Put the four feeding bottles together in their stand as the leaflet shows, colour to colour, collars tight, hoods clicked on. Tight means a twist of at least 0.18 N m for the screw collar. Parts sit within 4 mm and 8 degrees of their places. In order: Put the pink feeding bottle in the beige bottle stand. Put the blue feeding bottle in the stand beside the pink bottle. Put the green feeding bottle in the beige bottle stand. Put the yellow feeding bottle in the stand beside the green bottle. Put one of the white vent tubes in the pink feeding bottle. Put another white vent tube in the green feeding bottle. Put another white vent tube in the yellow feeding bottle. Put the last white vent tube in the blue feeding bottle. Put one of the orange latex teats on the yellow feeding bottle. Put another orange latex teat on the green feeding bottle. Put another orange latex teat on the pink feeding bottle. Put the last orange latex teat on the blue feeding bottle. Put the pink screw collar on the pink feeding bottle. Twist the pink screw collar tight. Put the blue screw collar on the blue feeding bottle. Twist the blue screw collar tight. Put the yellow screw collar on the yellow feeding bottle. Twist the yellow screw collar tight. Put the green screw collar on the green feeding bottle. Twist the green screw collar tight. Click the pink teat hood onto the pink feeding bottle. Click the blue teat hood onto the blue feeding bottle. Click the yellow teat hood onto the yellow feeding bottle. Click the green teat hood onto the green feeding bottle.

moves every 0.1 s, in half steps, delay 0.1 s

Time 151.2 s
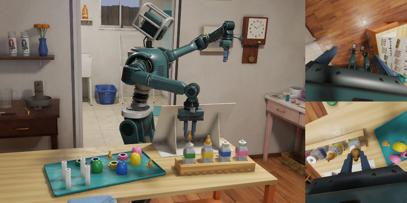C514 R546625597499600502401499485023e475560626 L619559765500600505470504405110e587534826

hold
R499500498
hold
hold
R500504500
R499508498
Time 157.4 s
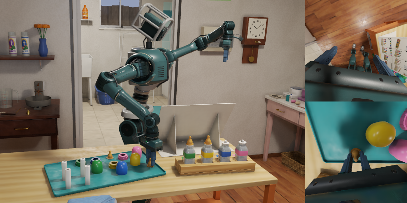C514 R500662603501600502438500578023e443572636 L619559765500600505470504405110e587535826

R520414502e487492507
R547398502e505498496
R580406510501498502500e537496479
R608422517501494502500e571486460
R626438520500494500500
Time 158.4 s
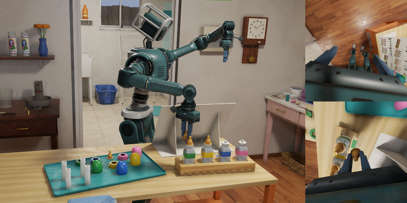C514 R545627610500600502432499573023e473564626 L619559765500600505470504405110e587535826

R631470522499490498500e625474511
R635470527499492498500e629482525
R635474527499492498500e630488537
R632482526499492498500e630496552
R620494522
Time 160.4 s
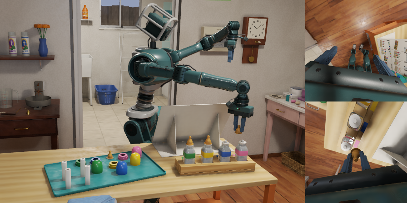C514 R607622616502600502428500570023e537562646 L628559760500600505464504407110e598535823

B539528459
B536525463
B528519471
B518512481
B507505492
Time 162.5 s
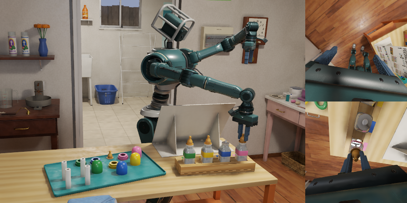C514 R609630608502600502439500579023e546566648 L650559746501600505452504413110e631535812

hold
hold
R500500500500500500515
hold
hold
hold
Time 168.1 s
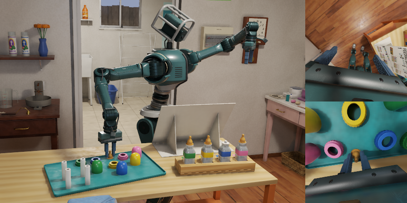C514 R452662623498600502412499453024e431575688 L650559746501600505451504413110e631535812

hold
R500474500
R501446502
R511418500e491468518
R528396495e494464513
R559394492e499464496
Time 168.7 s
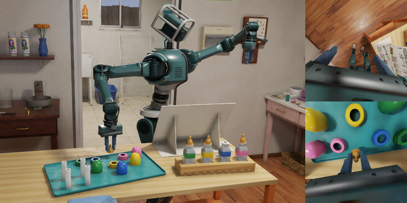C514 R453651623498600501412499453024e430570691 L650559746501600505452504413110e631535812

R586406491e505472477
R608426488e516484456 Le501500502
R621448483e526492436
R626466484e535500424
R628476485e544502419
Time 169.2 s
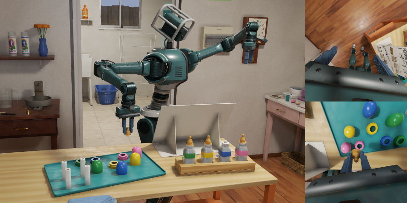C514 R477628620498600501412499453024e433563682 L650559747501600505452504413110e632535812

R632482483499500498500e553504416
R634484483e565506414
R632482483
R629482482
R631484482
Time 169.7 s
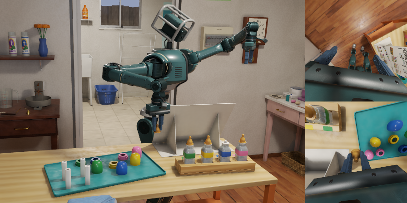C514 R513623615498600502412499453024e449564658 L650559746501600505452504413110e631535812

R629488482
R631486482
R629484482e612498450
R631484486e617494459
R629488487e623496470
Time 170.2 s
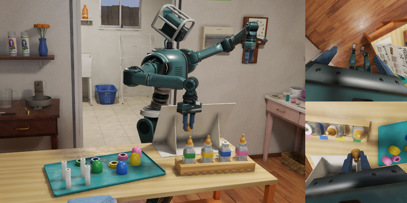C514 R550618610498600502412500453024e478565640 L650559746501600505451504413110e632535812

R626498484e622498480
R623504482
R609516485
R590528490
R554536492
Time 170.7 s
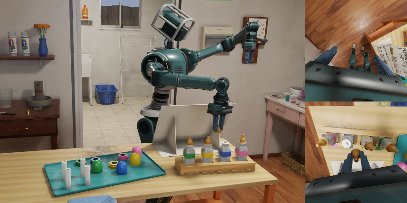C514 R584619606498600502411500453024e512565636 L650559746501600505452504413110e632535812

R523536492
R504524494
hold
hold
hold
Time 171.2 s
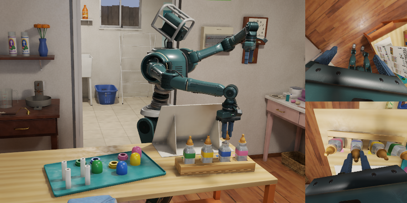C514 R591625604499600502412500453024e521568637 L650559746501600505451504413110e632535812

R500502500
R498508501
R498514501
R499518498
R500520500
R501518502
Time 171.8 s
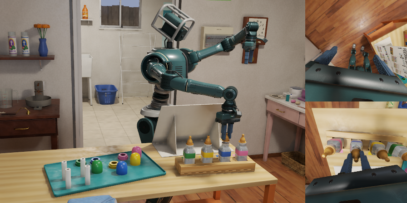C514 R591628604499600502412500453024e521569638 L650559746501600505451504413110e632535812

hold
R500502500
hold
hold
R500500500500500500515
hold
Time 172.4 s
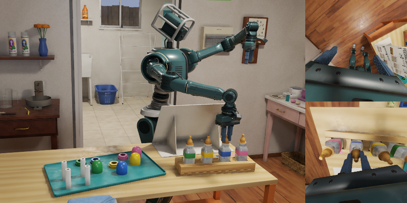C514 R591631605499600502412500453024e521570638 L650559746501600505452504413110e632535812

hold
hold
R500498500500500500527
R500478500
R498452501
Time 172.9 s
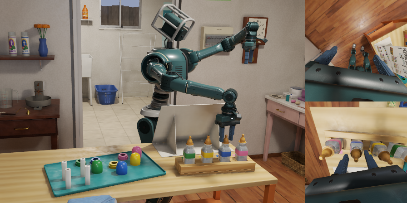C514 R591630605499600502412500453052e521570638 L650559746501600505452504413110e632535812

R492426501500498500500
R482412502500494500500
R447420506500482500500
R410436510501468502500
R386458514501454502500
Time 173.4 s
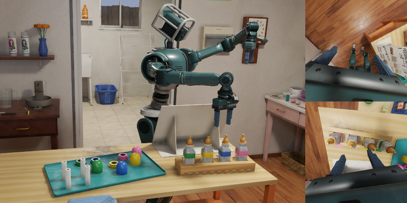C514 R583610606499600501417499445066e514563636 L650559746501600504452504413110e632535812

R377478518500442500500
R376492520502434499500
R378498521503430501500
R383502518501428502500
R384504515501428502500
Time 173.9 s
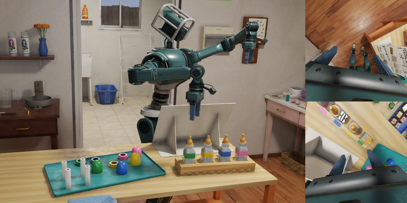C514 R550605613499600500461499408066e481563639 L650559746501600504451504413110e632535812

R389506516501428502500e406512546
R391506515503428501500e412516552 Le501504496
R393504516503428501500e420514556
R396504517501428502500e424512561
R389506516501428502500e428514567
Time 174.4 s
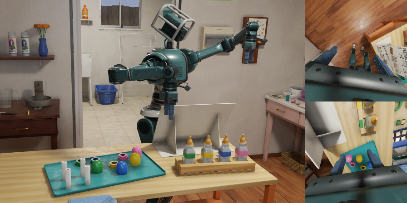C514 R520606619499600499528499404066e455566653 L650559746501600504451504413110e632535812

R384508513500430500500e430514578
R381516516500432500500e434512584
R378528520501434502500e440512589
R384550515501442502500e451512585
R398570510501452502500e464512574
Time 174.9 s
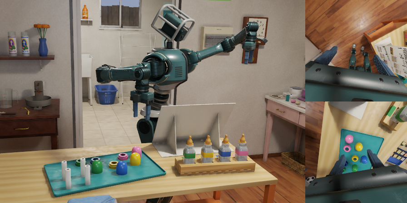C514 R485612625500600498580499440066e436570675 L650559747501600505452504413110e632535812

R419592509500466500500e477514557
R439606509500478500500e488518538
R461606505501488502500e495520521
R477594502498494501500e500520506
R488574502e503518501
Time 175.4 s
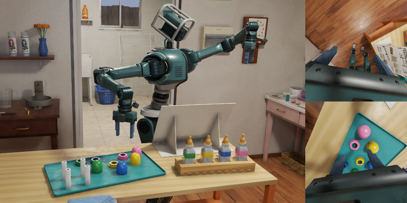C514 R467638627500600498592499461066e431574689 L650559746501600504452504413110e632535812

R494550502e503512497
R500526500500500500500e503506497
hold
hold
hold
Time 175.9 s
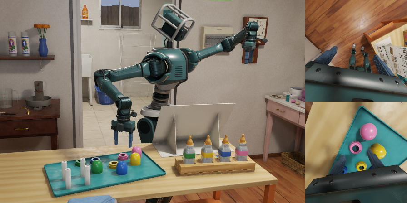C514 R466648627500600498593499462066e431577689 L650559746501600504452504413110e632535812

R498514501500490500500
R498532501500482500500
R499550498500488500500e505514490
R499562498e509522488
R500554500e509520488
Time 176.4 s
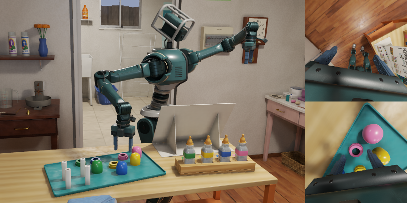C514 R466656627500600498595499470066e432579687 L650559746501600505452504413110e632535812

R502538499e506512492
R500520500e503508497
hold
hold
R500500500500500500476
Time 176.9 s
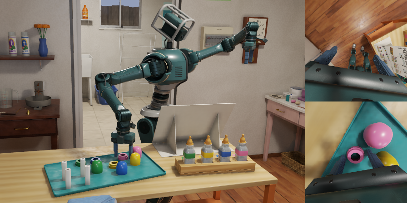C514 R466663627500600498595499470066e433582685 L650559746501600504451504413110e632535812

R500500500
hold
hold
hold
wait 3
R498474501
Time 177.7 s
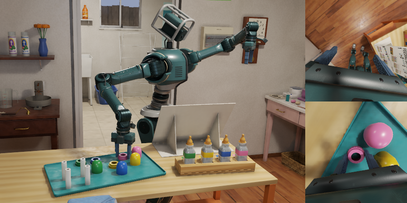C514 R466663627500600498595499470050e433582685 L650559746501600505452504413110e632535812

R501444502e491480512
R509410501500498500500e489474512
R519388500e492470507
R536382500501496502500e498472494
R554390498500494500500e507476476
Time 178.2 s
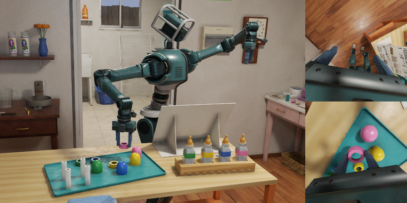C514 R468645627500600497596499471050e431576688 L650559746501600505452504413110e632535812

R580408493502490499500e516482454
R602428490502488499500e531488430
R619446488500484500500e543490417
R626460490500480500500e554488411
R628476491500478500500e564486410
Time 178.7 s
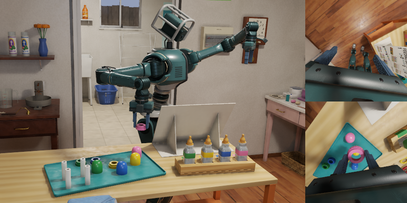C514 R491621625500600498598500481050e437571674 L650559746501600505451504413110e632535812

R632486490500478500500e575486410
R633488487499476498500e587484415
R633486485499474498500e597480419
R633488487499474498500e605478429
R634492489500474500500
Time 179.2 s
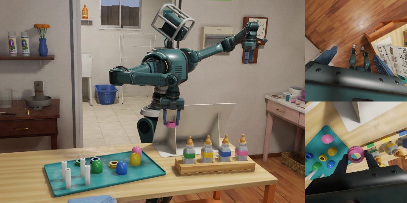C514 R526616621500600498600500503050e459567650 L650559746501600505452504413110e632535812

R631492486500474500500
R631494486499474498500
R633492487499474498500
R635490487499476498500
R633490487499478498500
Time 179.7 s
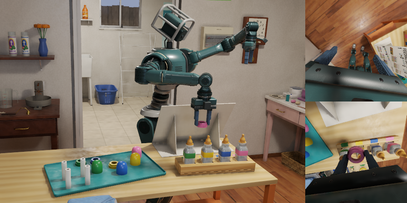C514 R563614617500600499596500528050e493561636 L650559746501600505451504413110e632535812

R629494489499478498500
R624498486497482499500
R617502484497484499500
R597514487497488499500
R573526489497494499500
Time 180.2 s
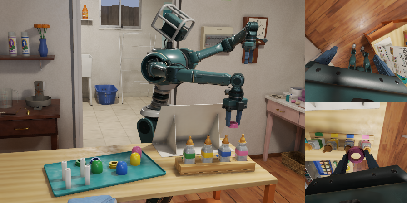C514 R598613613501600499589499546050e531560640 L650559746501600505452504413110e632535812

R539548491
R513566493
R500566494
R501550497500498500500
R500526500
